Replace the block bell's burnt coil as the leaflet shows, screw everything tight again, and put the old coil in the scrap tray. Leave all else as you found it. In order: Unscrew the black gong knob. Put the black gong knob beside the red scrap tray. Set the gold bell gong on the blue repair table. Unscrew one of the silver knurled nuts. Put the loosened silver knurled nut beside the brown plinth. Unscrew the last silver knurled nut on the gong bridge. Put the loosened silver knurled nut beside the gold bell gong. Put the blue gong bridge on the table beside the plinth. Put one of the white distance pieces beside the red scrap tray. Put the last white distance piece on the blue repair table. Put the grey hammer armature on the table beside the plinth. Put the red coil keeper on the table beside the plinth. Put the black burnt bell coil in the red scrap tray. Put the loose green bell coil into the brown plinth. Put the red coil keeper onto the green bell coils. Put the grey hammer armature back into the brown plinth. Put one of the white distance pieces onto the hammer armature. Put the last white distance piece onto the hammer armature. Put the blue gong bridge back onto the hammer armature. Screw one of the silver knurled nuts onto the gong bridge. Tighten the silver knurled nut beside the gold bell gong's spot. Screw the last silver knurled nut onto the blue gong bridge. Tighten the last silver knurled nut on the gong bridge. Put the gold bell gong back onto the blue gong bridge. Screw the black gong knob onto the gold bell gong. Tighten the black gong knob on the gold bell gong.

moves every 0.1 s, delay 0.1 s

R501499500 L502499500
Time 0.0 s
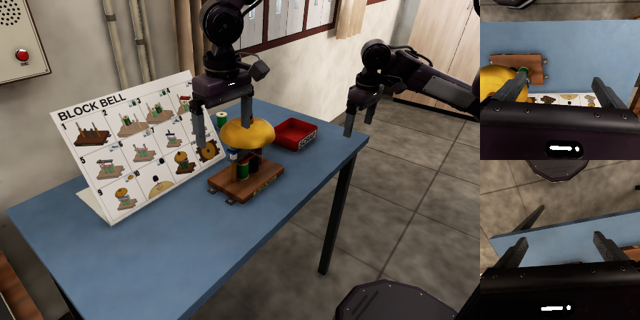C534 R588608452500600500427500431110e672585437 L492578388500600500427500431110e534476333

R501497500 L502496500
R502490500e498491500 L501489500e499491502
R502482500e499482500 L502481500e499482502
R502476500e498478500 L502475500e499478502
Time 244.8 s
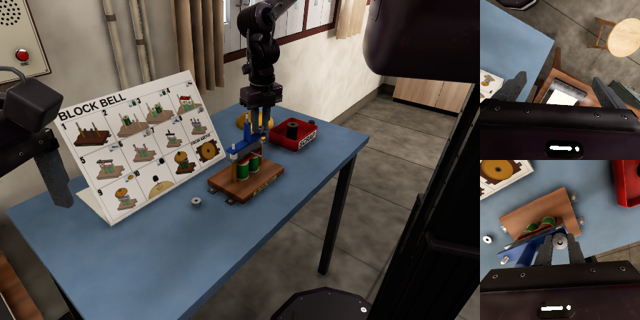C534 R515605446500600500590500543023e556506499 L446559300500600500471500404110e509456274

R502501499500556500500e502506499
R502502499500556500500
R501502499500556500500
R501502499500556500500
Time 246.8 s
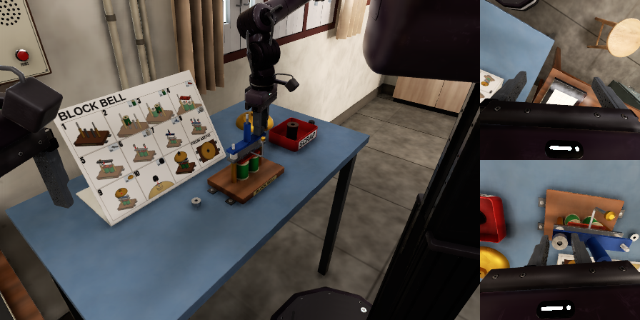C534 R515606445500600500453500412036e560514499 L446559300500600500471500404110e509456274

R501499500500477500500
R501498500500454500500
R501498500500446500500
R502499500500445500500
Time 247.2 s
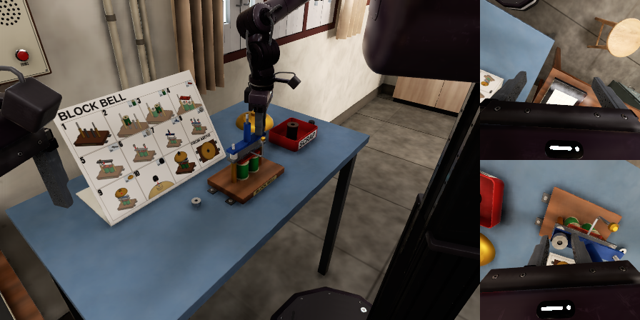C534 R515606445500600500486500401036e560513499 L446559300500600500471500404110e509456274

R501500500500445500500e494494500
R501500500500446500500
R501499501500446500500
R501499501500445501500e496493500
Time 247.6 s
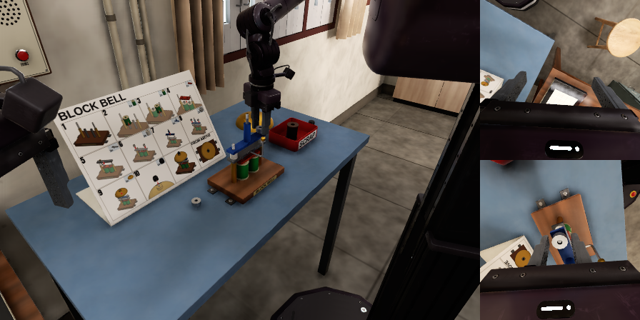C534 R515606445500600500563500423036e558511499 L446559300500600500471500404110e509456274

R501500501500445500500
R501500501500446500500
R501500500500446500500
R502500500500446500500e495493500
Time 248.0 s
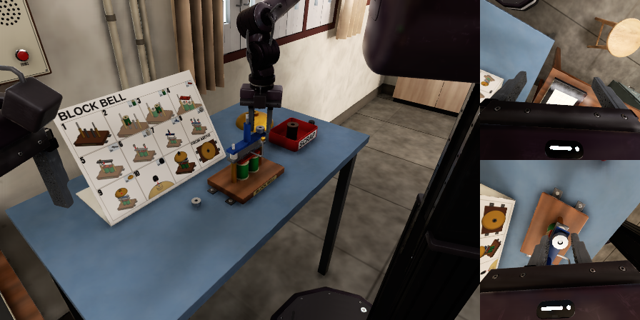C534 R515606446500600500600500495036e557508499 L446559300500600500471500404110e509456274

R502500500499445500500
R501499501500445500500
R501499501500446500500e494493499
R501499500500446500500
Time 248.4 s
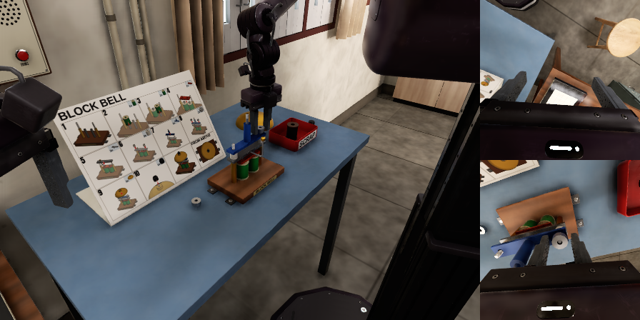C534 R515606446500600500571500571036e555506499 L446559300500600500471500404110e509456274

R501500500500446500500
R501500500499446500500e494491499
R501499501499445500500
R501499501500445501500
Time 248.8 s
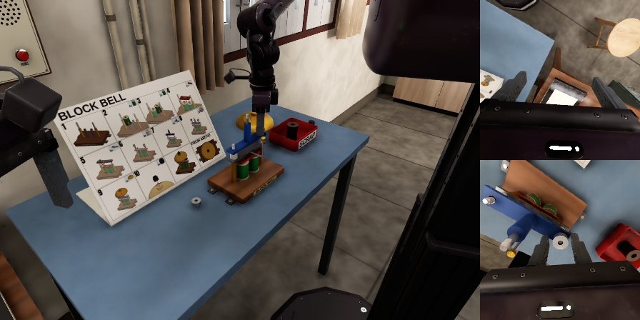C534 R515606446501600500496500600036e553502499 L446559300500600500471500404110e509456274

R502499500500446501500
R501499500500446500500
R501499500500446500500e492490497
R501500500500445500480
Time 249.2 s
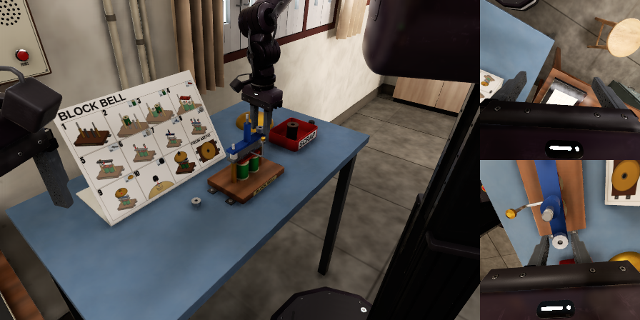C534 R515605446500600500423500564036e551499499 L446559300500600500471500404110e509456274

R501500500500445500500
R501499501500450500500
R502499501500469500500
R502499501500493500500
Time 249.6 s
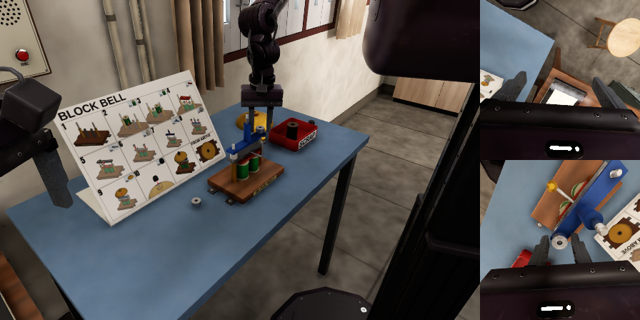C534 R514605446500600500401500489036e549495498 L446559300500600500471500404110e509456274

R501500500500521500500
R501500500500544500500
R501500500500554500500e503508501
R501500500500555500500
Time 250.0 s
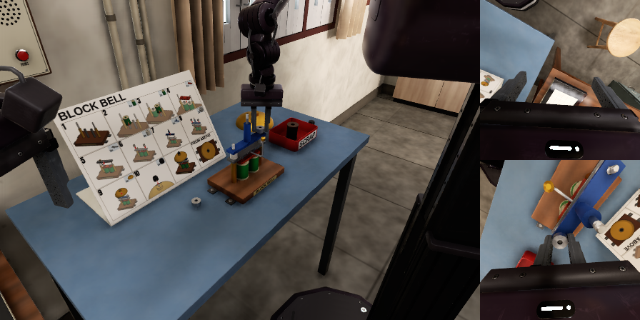C534 R515605446500600500401500514024e550497498 L446559300500600500471500404110e509456274

R501500500500555500500
R502500501500555501500e504506501
R502500501500556501500
R502500501500555500500
